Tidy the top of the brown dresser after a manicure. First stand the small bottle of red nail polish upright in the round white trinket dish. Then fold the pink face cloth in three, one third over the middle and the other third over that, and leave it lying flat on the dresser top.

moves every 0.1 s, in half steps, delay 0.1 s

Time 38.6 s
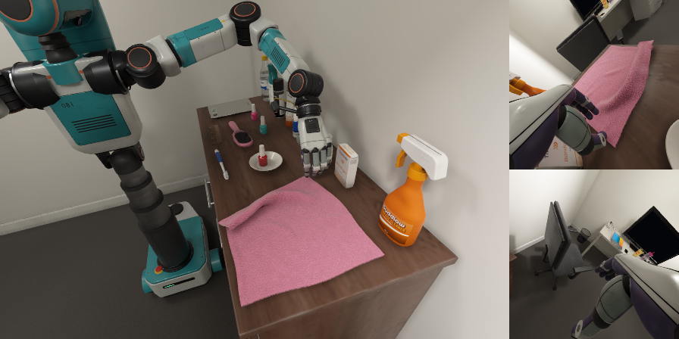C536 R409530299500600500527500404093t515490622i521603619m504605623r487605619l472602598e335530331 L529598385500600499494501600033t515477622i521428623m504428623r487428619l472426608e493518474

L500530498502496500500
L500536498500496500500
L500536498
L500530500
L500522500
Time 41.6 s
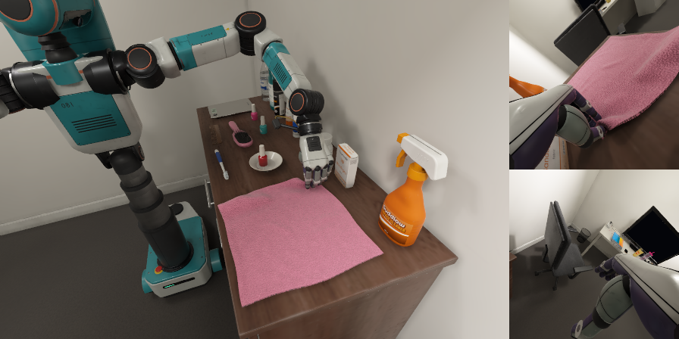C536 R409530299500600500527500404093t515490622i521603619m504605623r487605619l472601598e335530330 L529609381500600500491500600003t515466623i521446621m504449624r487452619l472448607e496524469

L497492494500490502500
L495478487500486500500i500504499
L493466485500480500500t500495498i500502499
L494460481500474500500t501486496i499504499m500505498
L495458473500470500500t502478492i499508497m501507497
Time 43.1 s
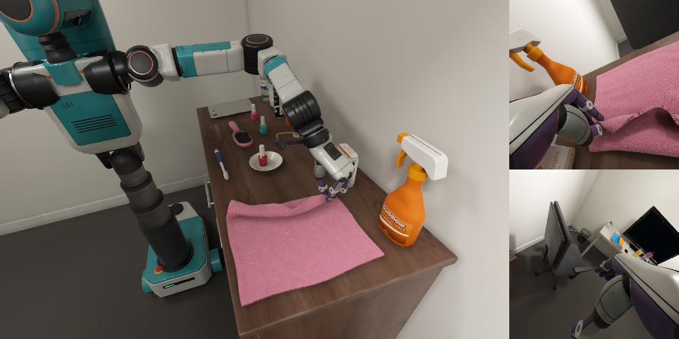C536 R409530299500600500527500404093t515490622i521603619m504605623r487605619l472602598e335530330 L540604361499600500428500570000t515462623i526450620m502449624r487452619l472450606e500539456

hold
L502500498
hold
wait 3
L498498498t503478490i495508497m502507496r500498501l500497501
L499496494t501493496i495496501m502495499r500490501l499489502
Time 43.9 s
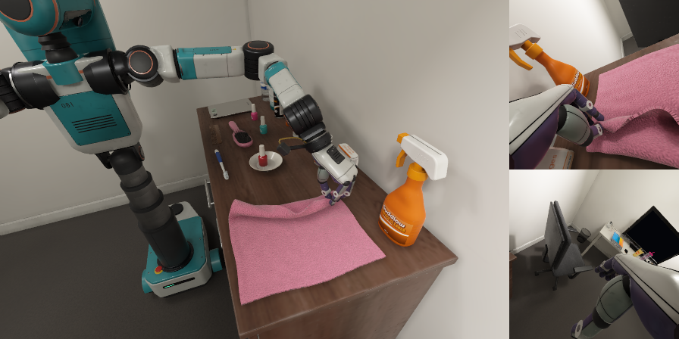C536 R409530299500600500527500404093t515490622i521603619m504605623r487605619l472602598e335530330 L541605360500600500427500568000t515462623i526450620m502449624r487452619l472450606e500541455

L499492492t500509499i497485503m501486499r499482501l500480502
L499488490t501514500i497481503m501482499r500483499l501481501
L497478490500502500500t501517500i498481501m501484498r501486499l501488500
L495464491500508500500t500509500i499491500m501492499r501492499l501493499
L487450493500514500500t500503500
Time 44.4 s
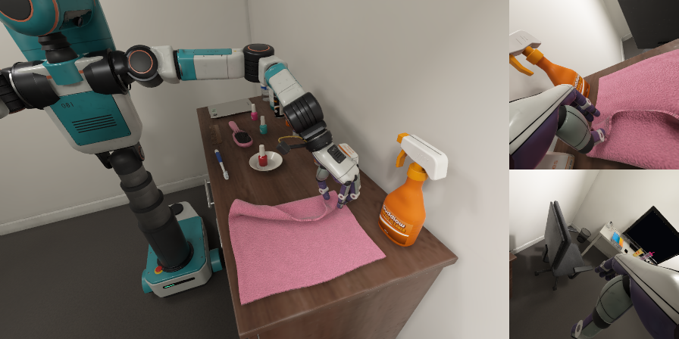C536 R409530299500600500527500404093t515490622i521603619m504605623r487605619l472602598e335530330 L540602358500600500427500568028t515474622i521431624m504430623r487433620l472429608e500543453

L473446493500518500500i500501500l500498500
L442462500500520500500i500501500
R498500498 L411484508500522500500
R496500498 L397496510500524500500
L396498512500524500500
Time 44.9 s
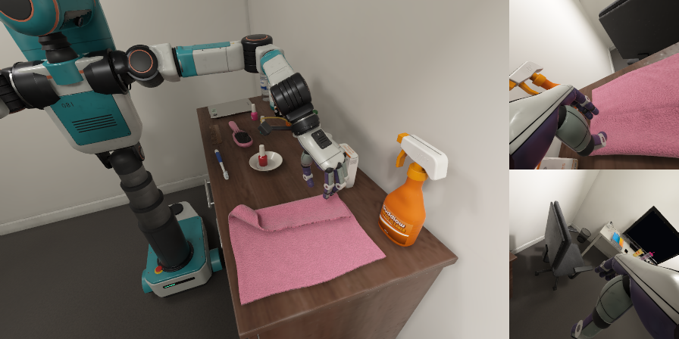C536 R409530299500600500527500404093t515490622i521603619m504605623r487605619l472602598e335530330 L525592357500600500442500581034t515477622i521428623m504428623r488428619l472426608e499532459

L398500514500522502500
L398500514500522502500
L398498514500522502500
R502498502 L400498517500522502500
L410500514500520500500
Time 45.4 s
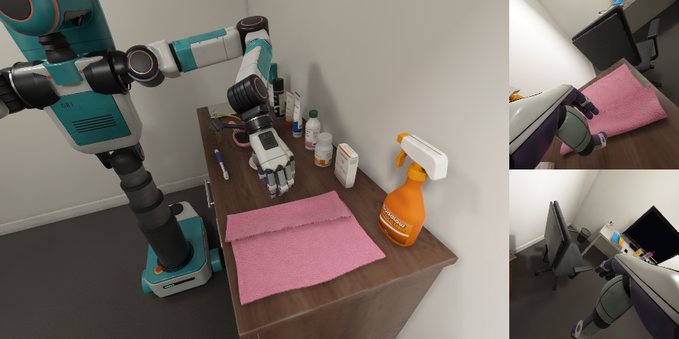C536 R409530299500600500527500404093t515490622i521603619m504605623r487605619l472602598e335530330 L499592360500600500459500591034t515477622i521428623m504428623r488428619l472426608e498525463

L425502509500516500500
L441502504500512502500
L460500502500510502500
L478500502
hold
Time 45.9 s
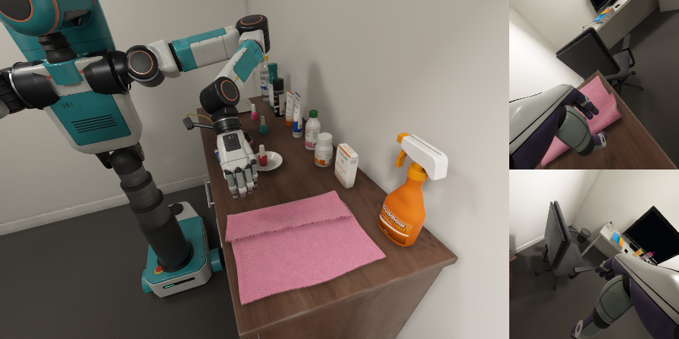C536 R409530299500600500527500404093t515490622i521603619m504605623r487605619l472602598e335530330 L480592362500600500472500596034t515477622i521428623m504428623r488428619l472426608e498525463

hold
R498500500
L500498496
L502498482
L505500466
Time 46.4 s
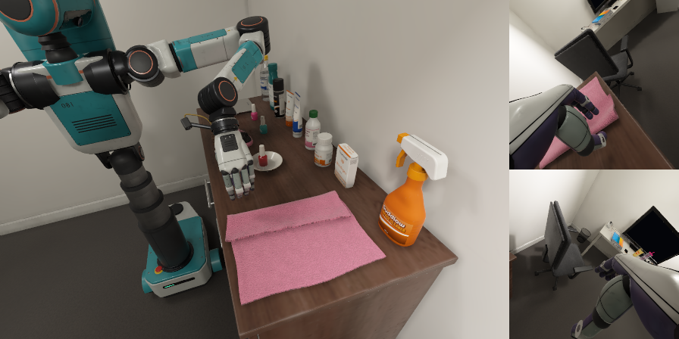C536 R409530299500600500527500404093t515490622i521603619m504605623r487605619l472602598e335530330 L480592361500600500473500596034t515477622i521428623m504428623r488428619l472426608e498526462

L507500448500502500500
L506498434
R500498500 L509498423500502500500
R502500500 L512498415
L512498413500502498500
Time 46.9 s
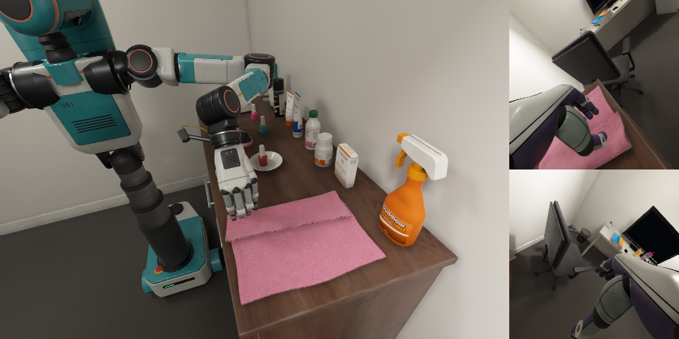C536 R409530299500600500527500404093t515490622i521603619m504605623r487605619l472602598e335530331 L482593341499600500474500597034t515477622i521428623m504428623r488428619l472426608e499553444

L510500413
L510500413498502498500e478538414
L510502415
L507510426498502500500
L506522440
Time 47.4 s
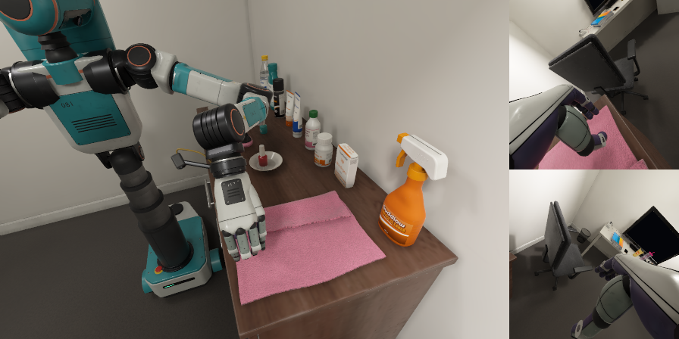C536 R409530299500600500527500404093t515490622i521603619m504605623r487605619l472601598e335530330 L485593320499600500476499597034t515477622i521428623m504428623r488428619l472426608e494563424

L506524456498502498500
R500498500 L505518472
L501510488
hold
L500500500
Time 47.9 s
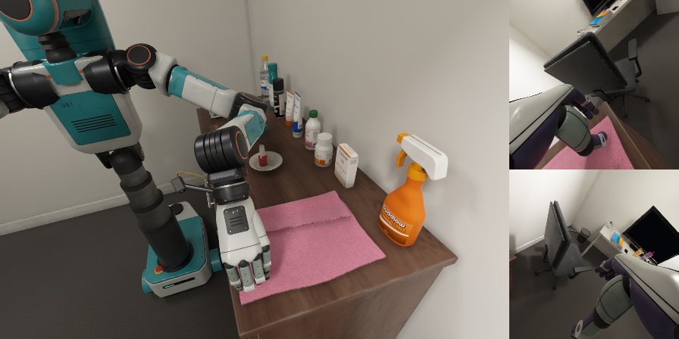C536 R409530299500600500527500404093t515490622i521603619m504605623r487605619l472602598e335530330 L486598311500600500478500597034t515477622i521428623m504428623r488428619l472426608e490567415

hold
L500500502
L500510502
L502522504
L500532504
L500536502
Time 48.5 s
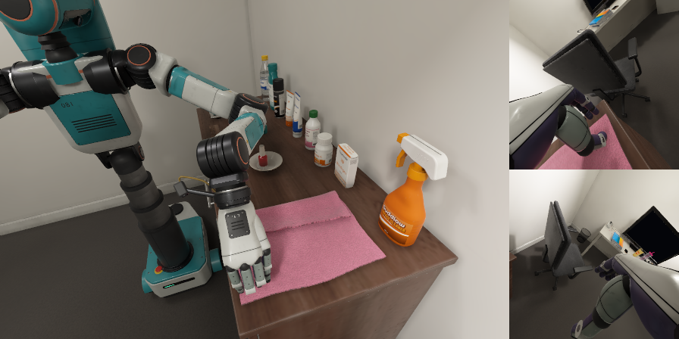C536 R409530299500600500527500404093t515490622i521603619m504605623r487605619l472602598e335530330 L486603311500600500477500597034t515477622i521428623m504428623r488428619l472426608e490569416

L500534502
L500528502
L500516502
L500508502
hold
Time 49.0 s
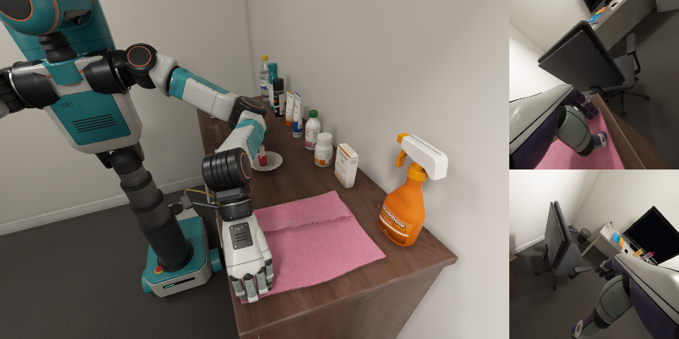C536 R409530300500600500527500404093t515490622i521603619m504605623r487605619l472601598e335530331 L487609312500600500477500597033t515477622i521428623m504428623r488428619l472426608e489571417

R498500500 L500502500
R498500500 L498500498t500499500
hold
hold
L500502502t500497500i500503500m500503500r500504500l500502500
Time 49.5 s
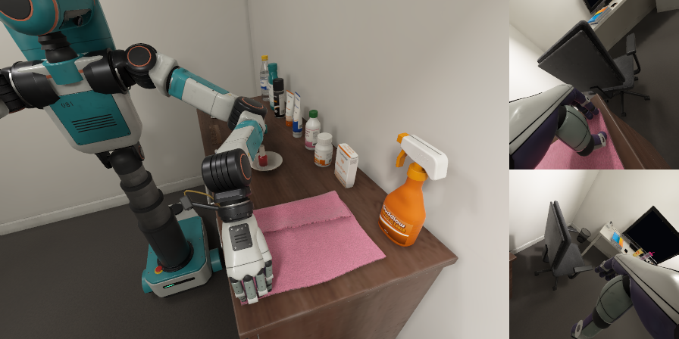C536 R409530299500600500527500404093t515490622i521603619m504605623r487605619l472602598e335530330 L486609311500600500478500597033t515477622i521429623m504428623r488428619l472426608e489571417

L498504504t500495500i500505500m500504500r500505500l500503500
L498504502m500504500r500505500l500504500
L502504500t500495500i500505500m500504500r500505500l500505500
L502506500t501495500i500505500m500504500r500505500l500505500
L498506502i500506499m500504500r500505500l500505500
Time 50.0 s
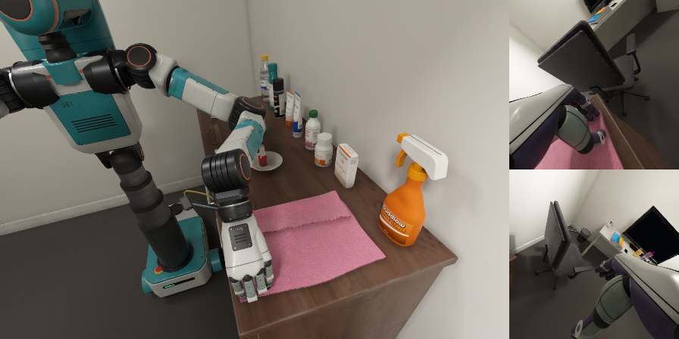C536 R409530300500600500527500404093t515490622i521603619m504605623r487605619l472602598e335530330 L486609311500600500477500597023t515472622i521435623m504434623r488436619l472432608e489571417

L498506502t500495500i500506499m500504500r500505500l500505500
R500500498 L502506500t500495500m500504500r500505500l500505500
L502506500t501495500m500504500r500505500l500505500
L498506500t500495500i500502500m500504501r500505500l500505500
Lt500495500i500504499m500504500r500505500l500506499
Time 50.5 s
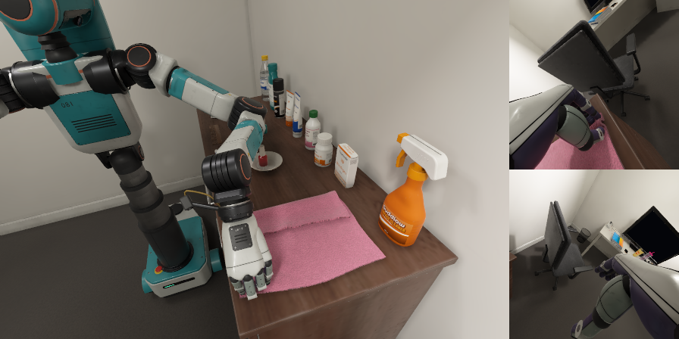C536 R409530299500600500527500404093t515490622i521603619m504605623r487605619l472602598e335530330 L486609312500600500477500597013t515468622i521441622m504439623r488443620l472439608e489571417

R500498500 L500506502t501494500i500504499m500505500r500505500l500506499
Lt501494500i500504499m500505500r500505500
L500506500t501498499m500505500r500506500l501501500
L498506500i500503499m500505500
Li500504499m500505500l500501500
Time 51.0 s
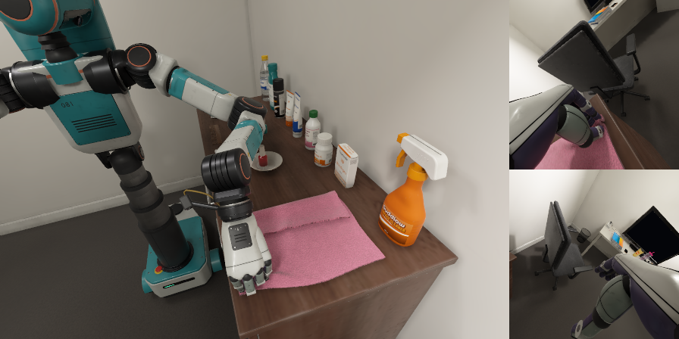C536 R409530299500600500527500404093t515490622i521603619m504605623r487605619l472602598e335530330 L486609312500600500477500597005t514466623i521444621m504446623r488451620l472445607e489571417

L498506500m500505500l500504499
Li500502500m500505500l500504499
Li500504499l500503499
L497500506i500504499m500502499
L495490512i500504499m500501499
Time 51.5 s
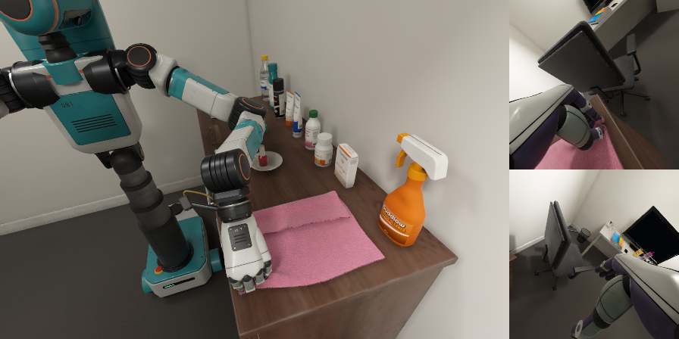C536 R409530299500600500527500404093t515490622i521603619m504605623r487605619l472602598e335530330 L486609312500600500478500597003t514468623i521448620m504451624r488452620l472450606e489571417

L494476520t501491498i500502499m500504498
L491462527500498500500t502483494i499506498m500506497
L488458541t503475490i499510496m501509496
L486460559500496502500t504474489i499511496
L485474571
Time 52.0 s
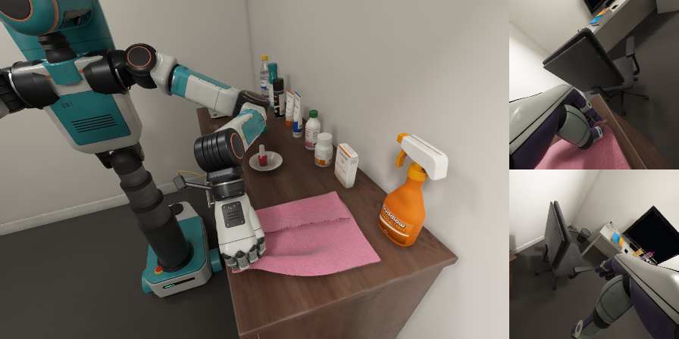C536 R409530299500600500527500404093t515490622i521603619m504605623r487605619l472602598e335530330 L484601319500600499476501597001t514465622i521449620m504451624r488452620l472450606e492568422

L485490575502496500500t503474489i499511495
L487504569
L491516557500498500500i498512495
L494522544t503474489
R500500500 L497520530
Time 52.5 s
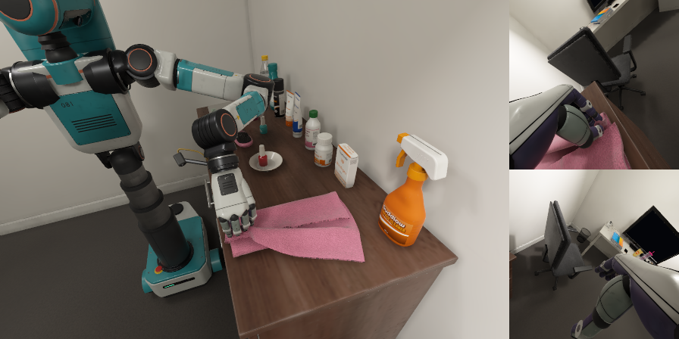C536 R408530300500600500527500404093t515490622i521603619m504605623r487605619l472602598e335530331 L480601337500600499473501596000t514464622i521448620m505450624r488452620l472450606e497561439

R502500500 L498514520502498502500
hold
L500500502500500500500
hold
R498500500
R498500500
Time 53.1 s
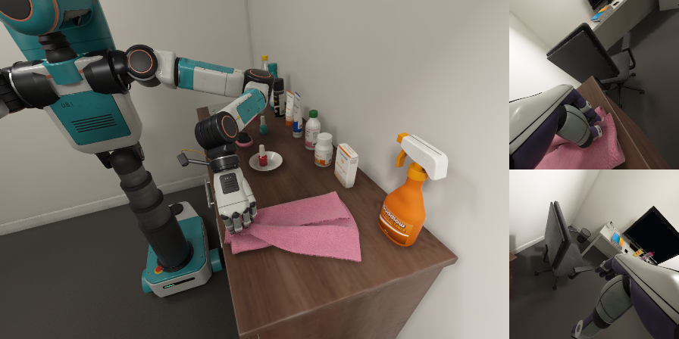C536 R409530299500600500527500404093t515490622i521603619m504605623r487605619l472602598e335530331 L480604341500600500473500596000t514464623i520448620m505450625r488452620l472450606e498559444

hold
hold
L497496508
L496496516
L496498518
L494502518
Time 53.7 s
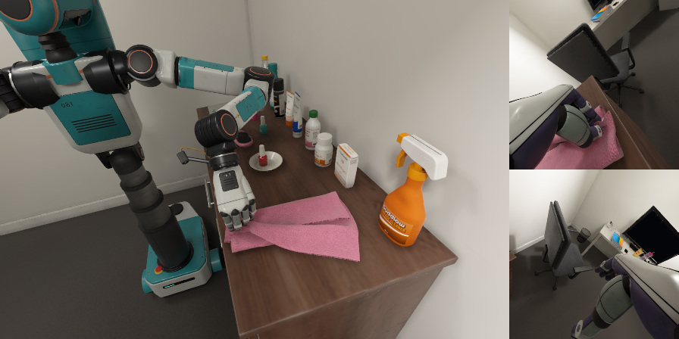C536 R409530299500600500527500404093t515490622i521603619m504605623r487605619l472602598e335530330 L479603343500600500473500596000t514464623i520448620m505450625r488452620l472450606e498557446

hold
hold
hold
L500498504t504478490i500510496m499507496r500498500l500498501
L497496508t502491495i501499500m498494499r499491501l498492502
L497492510t502507499i501485503m499484499r499478502l499482502
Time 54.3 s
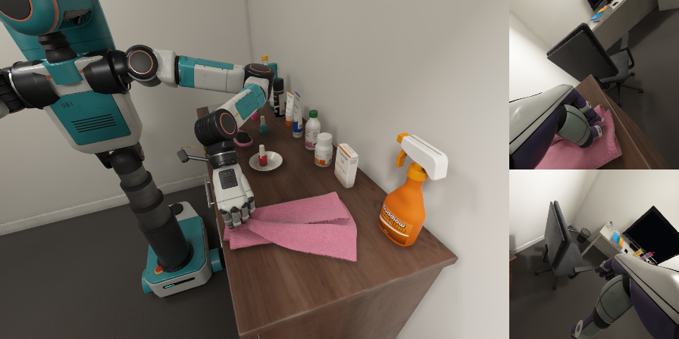C536 R409530299500600500527500404093t515490622i521603619m504605623r487605619l472602598e335530330 L479604345500600500473500596001t513464623i520448620m504449624r488451620l472448606e499555447

L497488510t502513500i501483503m500481499r500480500l500482501
L497478510t501516501i501482502m501485499l501487500
L499468510500498500500t500509500i500491500r501493499l501493500
L511456507t500503500i500497500r500497499l501496500
L526452502500498500500i500501500
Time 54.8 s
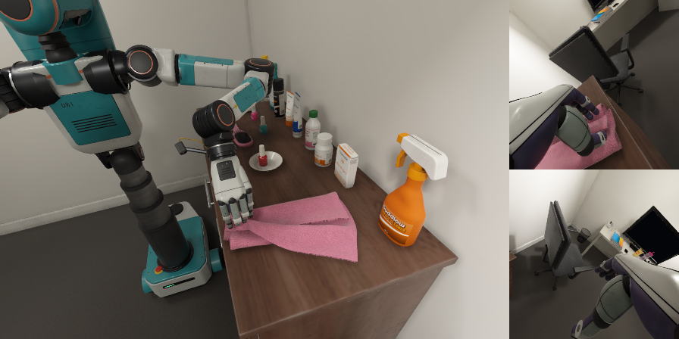C536 R409530299500600500527500404093t515490622i521603619m504605623r487605619l472602598e335530330 L478599347500600500472500596034t515477622i521428623m504429623r487430620l472429608e499552449

L555470491500496500500t500499500i500501500
L580490478
L591498471500498500500
L591498469500496500500
L589498470
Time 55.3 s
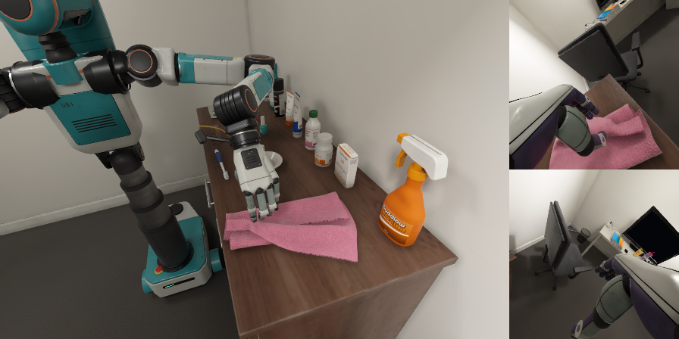C536 R409530299500600500527500404093t515490622i521603619m504605623r487605619l472602598e335530330 L497593342499600500470500595033t515476622i521428623m504428623r487428619l472427608e500551447

L589500474500496498500
L591500473
L590500466498496500500
L590500466
L587502470500496498500
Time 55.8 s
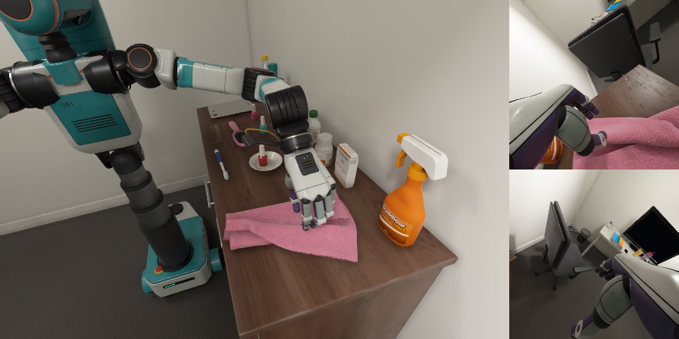C536 R409530299500600500527500404093t515490622i521603619m504605623r487605619l472602598e335530331 L520592336499600500467500594033t515476622i521428623m504428623r487428619l472427608e498556438

L575514477
L562524484
L547524492498498498500
L531520495498496498500
L514512497500498498500
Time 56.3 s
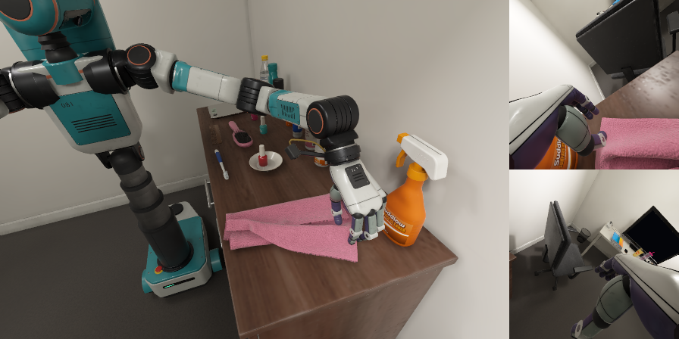C536 R409530299500600500527500404093t515490622i521603619m504605623r487605619l472602598e335530330 L540598330499600500464500593033t515476622i521428623m504428623r487428619l472427608e495560424

hold
L500498500
hold
L498500502
L494510503
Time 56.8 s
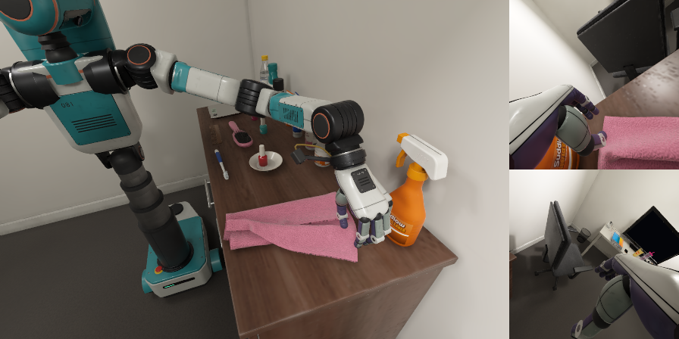C536 R409530299500600500527500404093t515490622i521603619m504605623r487605619l472602598e335530330 L541599329500600500464500593033t515476622i521428623m504428623r487428619l472427608e495560423

L487520505500502500500
L483532506500504500500
L483536506500504500500
L490534503e501504508
L494526501e500504504
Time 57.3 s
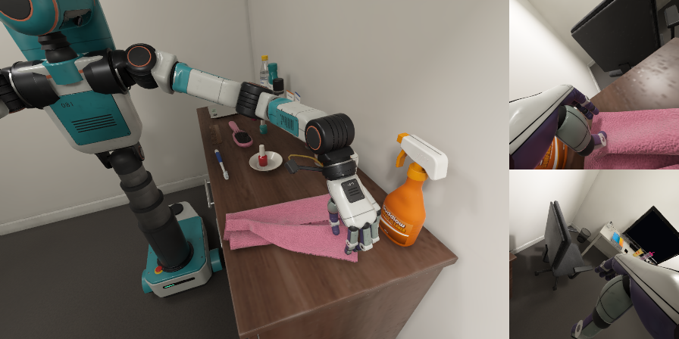C536 R409530299500600500527500404093t515490622i521603619m504605623r487605619l472602598e335530330 L538606331500600500466500594033t515476622i521428623m504428623r487428619l472427608e495563426

L498516502
L498510500
L500506500
hold
hold
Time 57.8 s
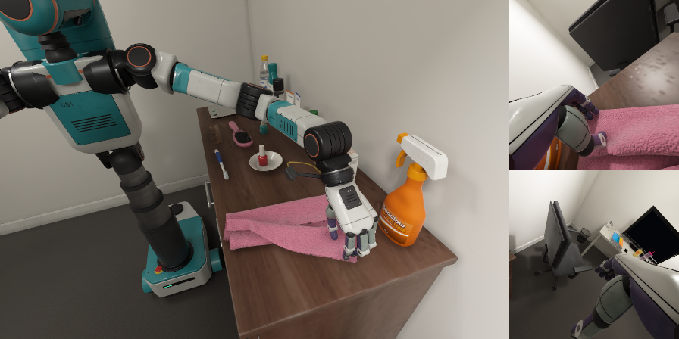C536 R408530299500600500527500404093t515490622i521603619m504605623r487605619l472601598e335530331 L538609330500600500466500594033t515477622i521429623m504429623r487428619l472427608e495564426

R500500500 L498506500
R502500500 L500506502
Lt500499500i500502500m500501500r500502500
R502498500 L502506502t500496500i500506500m500504500r500505500l500503500
hold
Lt500496500i500506499m500504500r500505500l500503500
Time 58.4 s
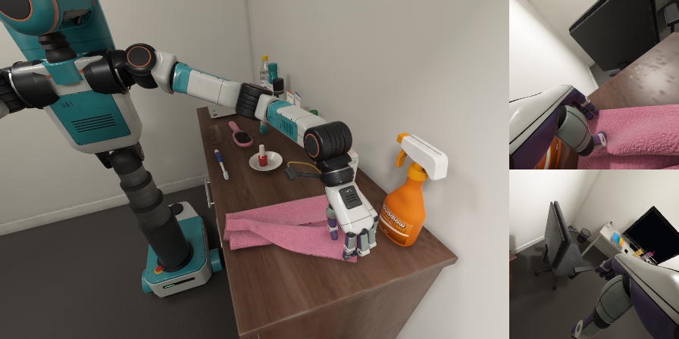C536 R409530299500600500527500404093t515490622i521603619m504605623r487605619l472602598e335530331 L538609330500600500466500594029t515475622i521432623m504431623r487431619l472428608e495564426

R498500500 L496508502t500496500i500506499m500504500r500505500l500504500
L498508502m500504500r500505500l500504500
Lt500496500i500502500m500504500r500505500l500504500
Lt500496500i500501500m500504500r500505500l500505500
L498508500t500496500i500501500m500504500r500505500l500506500
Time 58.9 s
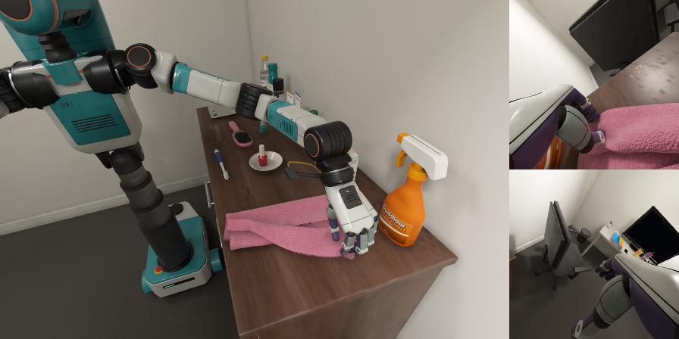C536 R409530299500600500527500404093t515490622i521603619m504605623r487605619l472602598e335530330 L538609330500600500466500594019t515471622i521438622m504437622r487439619l472434608e495564426

L500508500t500496500i500502500m500504501r500505500l500506500
Lt500495500m500504501r500505500l500506500
Lt500495500i500502500m500504500r500505500l500506499
L498508502t500495500i500503499m500505500r500505500l500506499
Lt500495500i500504499m500505500r500505500
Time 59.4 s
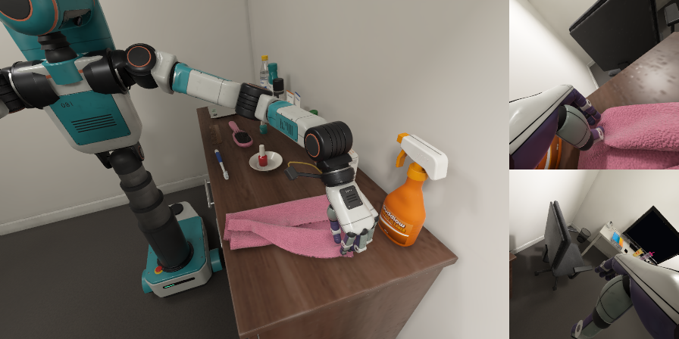C536 R408530299500600500527500404093t515490622i521603619m504605623r487605619l472602598e335530330 L538609330500600500466500594010t515466622i521440622m504442623r487446620l472443608e495564426

L502508504t500495500m500505500r500505500l500501500
Lt500495500i500498501m500505500
R502498502 Lt500494500i500498501m500505500l501502500
L500508504t500494500m500505500l501504499
R502500500 L500510502t500493499i500503499m500500499
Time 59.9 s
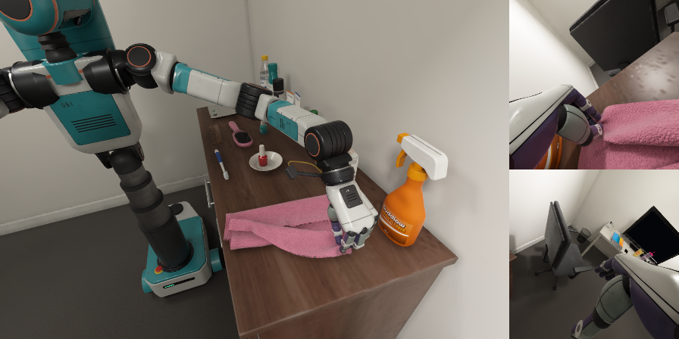C536 R409530300500600500527500404093t515490622i521603619m504605623r487605619l472602598e335530331 L538609331500600499466501594001t515461623i521441622m504448624r487452620l472446607e495564427

R500500498 L498510500t500497499i500504499m500500499
L496502504502506500500
L493492505500512500500i500498501
L491480511500516500500i500499500
R498498502 L488466517500520500500i500503499
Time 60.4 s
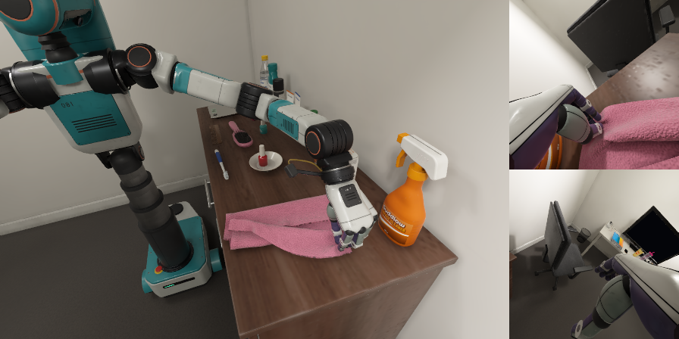C536 R409530299500600500527500404093t515490622i521603619m504605623r487605619l472602598e335530330 L537608331500600500472500596000t515460623i521442622m504447624r487452620l473450606e495563428

R500498504 L489460527500526500500i500503499
R500500502 L489460535500532500500i500498500
L488464543500534502500i500497501
L491472549500534502500i500497501
L499488550500534500500
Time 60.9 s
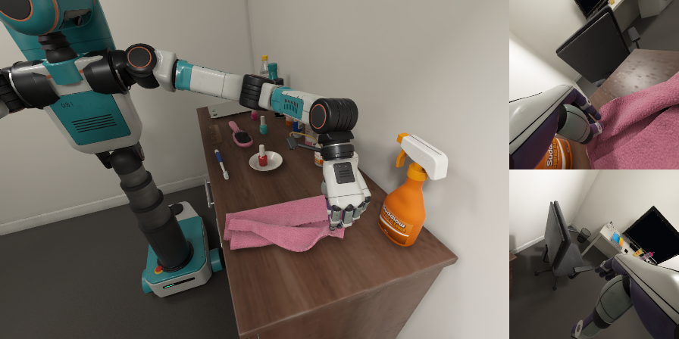C536 R409530299500600500527500404093t515490622i521603619m504605623r487605619l472601598e335530330 L534599339500600500496500600000t516459623i521441622m504447624r487452620l473450606e497559434

L509504549500534500500i500501500
L518516548500532502500i500504499
L520524544500530502500i500505499
L518522538500528500500
L515520532502524498500i500503499
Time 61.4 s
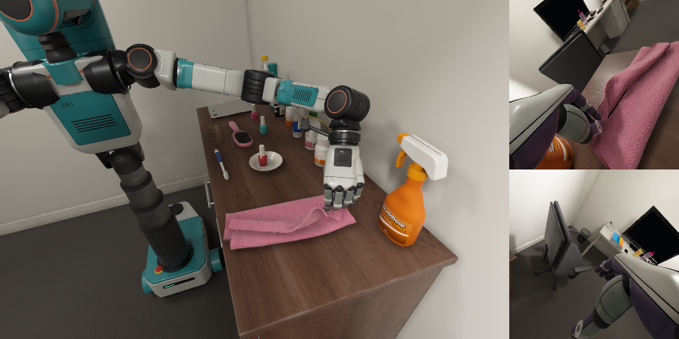C536 R409530299500600500527500404093t515490622i521603619m504605623r487605619l472602598e335530330 L538601353499600499530501595000t516459622i521444621m504447624r487452620l473450606e498558438

L512514523502518500500i500504499
L508510517500512500500
L503506510
Li500504499
Lt500496498i500502499m500502499
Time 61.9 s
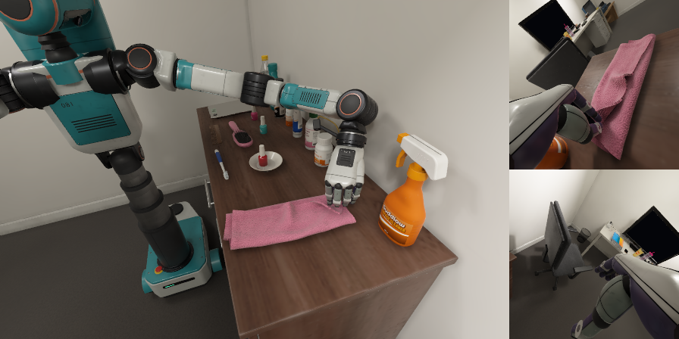C536 R409530299500600500527500404093t515490622i521603619m504605623r487605619l472602598e335530330 L540604358500600499542501591000t515459622i521447621m504448623r487452620l473450606e498558437

Lt501487495i499506498m500504498
L500498500t502479490i499510496m500507497
L502498500t503477489i499511495
L506498505m501506497
L509498509i498512495m501506497
